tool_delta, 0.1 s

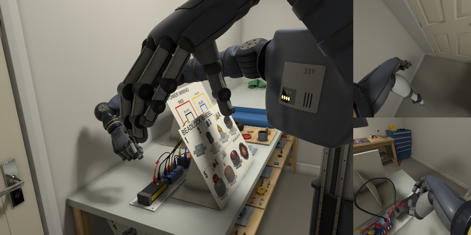R -139 445 949, 60 80 4, 12 -4 -99, 13, tips 17 27 107, 18 66 108, 6 44 74, -10 41 64, -21 39 58. L 3 98 311, 0 100 0, 89 0 45, 96, tips 15 12 123, 21 -106 124, 4 -106 125, -13 -107 122, -28 -104 102. Camera 600, -1 31 95, 100 4 0

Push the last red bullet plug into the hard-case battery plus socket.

R512501470500500500501t501500500i500500500m500500500r500500502l500500500 L500500500500500500500
